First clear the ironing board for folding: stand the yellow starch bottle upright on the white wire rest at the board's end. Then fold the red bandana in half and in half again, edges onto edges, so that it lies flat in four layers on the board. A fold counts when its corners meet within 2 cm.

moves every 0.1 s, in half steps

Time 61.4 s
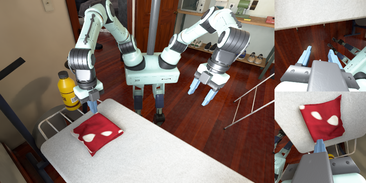C538 R455612358500600500426500432000e461533430 L559594359482598500446490584060e586538432

hold
R486504489
R471512475502500501500
R447520454
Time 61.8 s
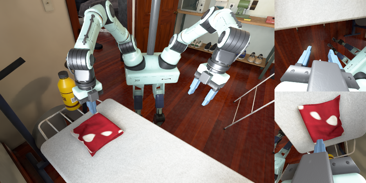C538 R454612357500600500426500433000e461534429 L559594359482598500446491584060e586538432

R428530436
R414534428
R416538429
R434544448
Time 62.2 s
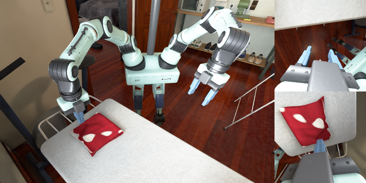C538 R443616348500600501426501432000e459549419 L559594359482598500446491584060e586538432

R453548466
R473550486
R485548496
R494540501
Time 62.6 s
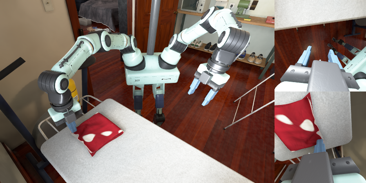C538 R436623343500600501426501432000e457559414 L559594359482598500446491584060e586538432

R498532503
R499516502
R499498502
R500474500
